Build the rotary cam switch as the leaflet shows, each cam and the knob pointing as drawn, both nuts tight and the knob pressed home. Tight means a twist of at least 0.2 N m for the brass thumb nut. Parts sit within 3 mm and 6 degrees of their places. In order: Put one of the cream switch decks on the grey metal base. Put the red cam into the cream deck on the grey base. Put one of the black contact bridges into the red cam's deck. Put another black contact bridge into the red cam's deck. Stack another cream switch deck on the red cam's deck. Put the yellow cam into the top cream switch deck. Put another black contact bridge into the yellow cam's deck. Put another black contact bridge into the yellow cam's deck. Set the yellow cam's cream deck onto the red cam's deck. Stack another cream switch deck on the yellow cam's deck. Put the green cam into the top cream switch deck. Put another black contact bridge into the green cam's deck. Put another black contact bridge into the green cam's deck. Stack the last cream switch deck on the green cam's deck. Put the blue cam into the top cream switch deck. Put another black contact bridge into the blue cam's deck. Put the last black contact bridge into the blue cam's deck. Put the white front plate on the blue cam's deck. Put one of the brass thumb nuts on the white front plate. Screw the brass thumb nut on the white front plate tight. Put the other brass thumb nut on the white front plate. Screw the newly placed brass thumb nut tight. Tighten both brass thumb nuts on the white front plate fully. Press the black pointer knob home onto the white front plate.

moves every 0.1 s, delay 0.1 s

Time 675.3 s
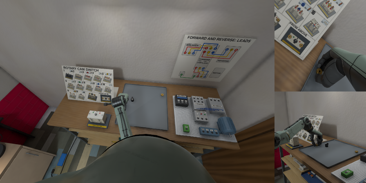C552 R464704376499600500510500599017t520540647i530576649m508576649r487549576e491662264

Rt500506499r500500497
Rt500507498i500496499m500495499r500501497
Rt500508498i499495499m500494499r500501497
Rt500509498r500501497
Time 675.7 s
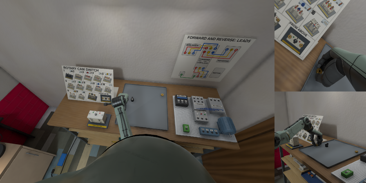C552 R464704376499600500510500599017t520540647i531576649m508576649r486549573e491662264

Rm499493498r500501497
Rt500511497i499495498r500501497
Rr500501498
Rm500493498r500501498
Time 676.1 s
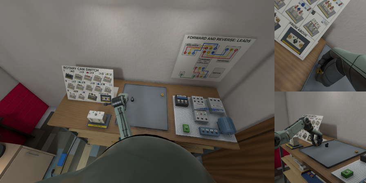C552 R464704376499600500510500599016t520540648i530575649m508575649r486550569e491662264

hold
hold
R500499500
R500498500
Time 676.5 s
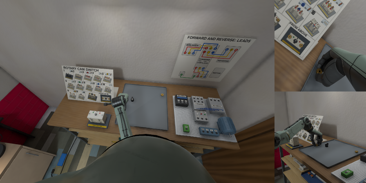C552 R464704376499600500510500599016t520540648i530575649m508575650r486551567e491662264

R500496500
R500494500
R500492500
R500492501
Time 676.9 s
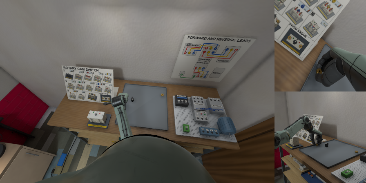C552 R464702376499600500510500599016t520540648i530575649m508575650r486551567e491662264

R500495501
hold
R500500499
hold
hold
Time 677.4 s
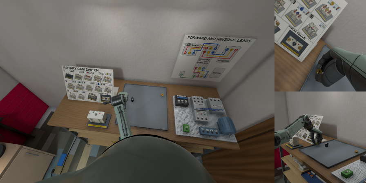C552 R464701376499600500510500600016t520540648i530575649m508575650r486551567e491662265

hold
R500498500
R500493500e500494501
R500486500e500485500
R500479500e500479500
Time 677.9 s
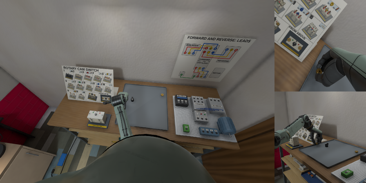C552 R464700376499600500510501599016t520540648i530575649m508575650r486551567e491662265

R500475500e500478501
R500474500e500479502
R500477500e500480501
R500480500e500480500
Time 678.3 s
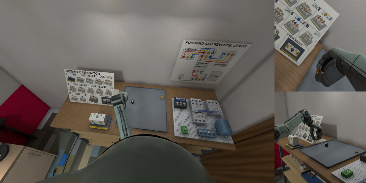C552 R464699376499600500510500599016t520540648i530575649m508575650r486551567e491662265

R500480500e500480500
R500480500i500496500m500493497e500480500
R500481500e500480500
R500480500e500480500
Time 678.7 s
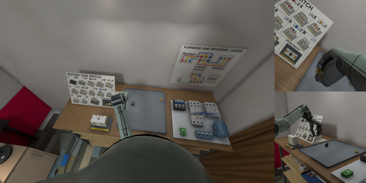C552 R464699376499600500510500600016t520540648i530575649m508575650r486551567e491662265

R500480500t500512497i499495499m500492497e500480500
R500484500e500480499
R500492500t500513496i499494498m500491496e501485498
hold
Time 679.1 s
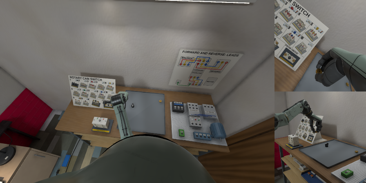C552 R464700376499600500510500600016t520540648i531575650m508575650r486551567e491661265

hold
hold
hold
R499499499500498500500
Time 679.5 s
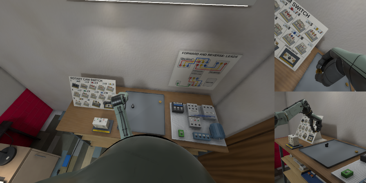C552 R464701376499600500510500600016t520540648i531574650m508575649r486551567e491662265

R497499497500496500500
R495499495500493500500
R492499495500490500500
R489500493500487500500
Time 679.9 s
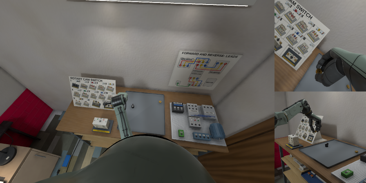C552 R463701375499600500504500600016t520540648i531574650m508575649r486551567e491662264

R488500492500485500500
R487500491500483501500
R486499490500482501500
R486499489500482500500
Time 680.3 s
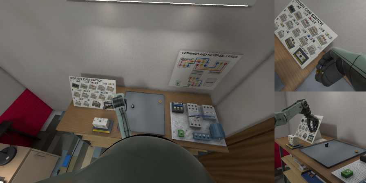C552 R457701372499600500481500598016t520540648i531574650m508575649r486551567e492663262

R486499490500482500500
R485500490499482501500
R485500490499482501500
R485500490500482501500
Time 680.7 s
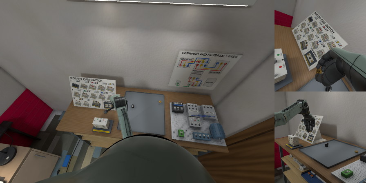C552 R451701367500600499455500589016t520540648i531574650m508575649r486551567e492663261

R485500490500482501500
R485500490499482500500
R486500490499482500500
R486500490500482501500
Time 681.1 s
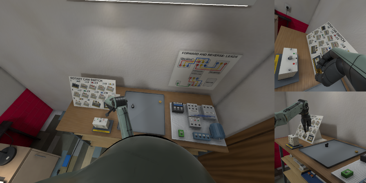C552 R443701362500600499429501571016t520540648i531574650m508574649r486551567e492662263

R486500490500482501500
R486499491499482500500
R486499491499482500500
R486500491499482500500
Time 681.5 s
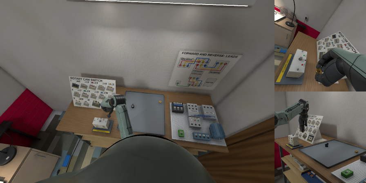C552 R436701358500600499412501548016t520540648i531574650m508574649r486551567e490661267

R486500493500482501500
R486501494500482501500
R486500493499482500500
R487500493499482500500
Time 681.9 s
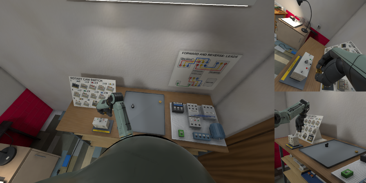C552 R431701354500600499403500525016t520540648i531574650m508574649r486551567e489660271

R487501494500482500500
R486501494500482500500
R486500494499482500500
R486500493499482501500
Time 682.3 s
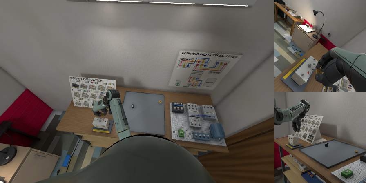C552 R424701351501600499400501494016t520540648i531574650m508574649r486551567e484657279

R487500494500482501500
R487500493500482500500
R486500493500482500500
R486500494500482500500
